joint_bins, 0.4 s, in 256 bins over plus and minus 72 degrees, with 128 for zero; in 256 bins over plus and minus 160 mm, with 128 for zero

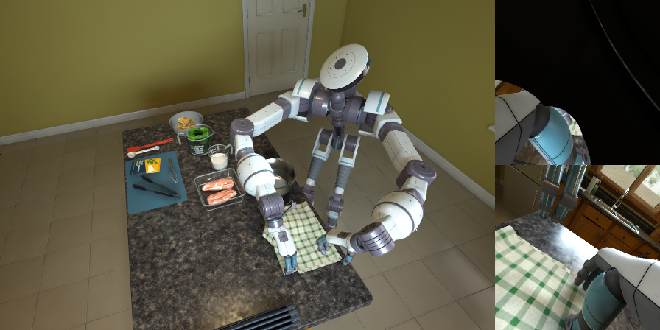R joints 124 21 -98 68 93 -47 3, 936 40 21, 1 0 -100, 71 71 0, 60, tips 21 18 153, 30 98 154, 6 98 154. L joints 120 30 -76 49 118 -96 -83, 891 220 113, 0 0 -100, 26 97 0, 60, tips 21 -18 153, 30 -98 154, 6 -99 154. Torso joints 381. Camera 1636 254 1156, -67 -36 -65, -45 89 -3

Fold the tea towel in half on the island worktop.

127 128 128 127 128 128 128 103 128 133 128 128 123 128 128 123 128 128 128 128 127 128 128 128 128 128 128 128 128 128 128 128 128 128 128
